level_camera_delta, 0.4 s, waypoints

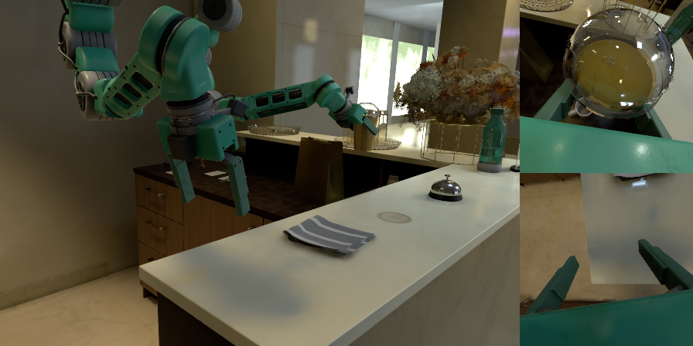R -70 184 621, 18 95 26, 83 0 -56, 104. L 362 151 1380, 68 54 50, 60 -1 -80, 73. Base. Camera 515, 0 22 98, 100 -2 0

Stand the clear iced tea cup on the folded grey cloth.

R500500500500500500500 L518489348500534500496
